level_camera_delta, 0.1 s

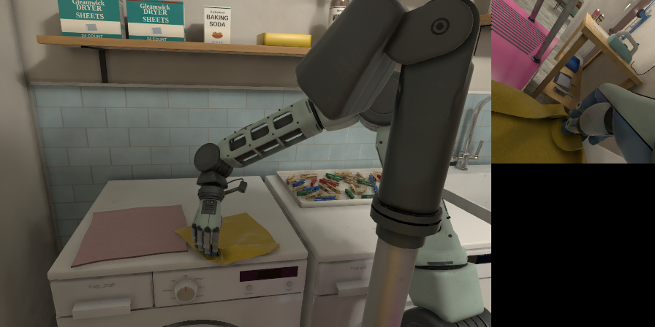R -64 422 624, 0 100 -7, -3 -7 -100, 0, tips 15 38 105, 18 45 106, 3 42 107, -11 40 103, -23 40 92. Camera 1294, 1 31 95, 100 -3 0

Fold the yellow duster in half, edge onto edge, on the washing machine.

R502499509500505500500t507545466i497470483m502483490r500499499l500500500
